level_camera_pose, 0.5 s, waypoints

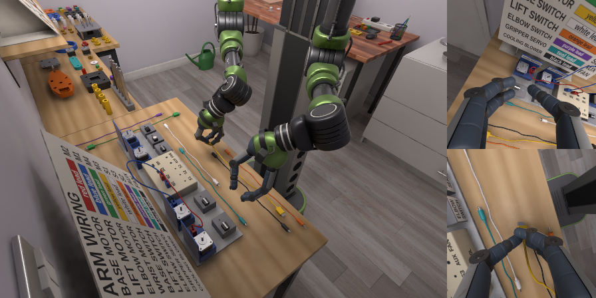R -42 633 698, -10 98 18, 93 3 37, 0, tips 0 -7 143, 12 -3 143, -12 13 147. L 51 486 368, -49 81 -33, -76 -21 61, 19, tips 0 18 145, 12 -18 146, -12 -17 146. Base. Camera 1502, 1 70 72, 100 -2 0
R489658424490598518593503537000t500500500i500500500m500500500 L513621342451581467424479561019t500500500i500500500m500500500 B500500500

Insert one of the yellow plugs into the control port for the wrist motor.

R481645412488593465598516510000t500519489i500487493m500477489 Lt500501501
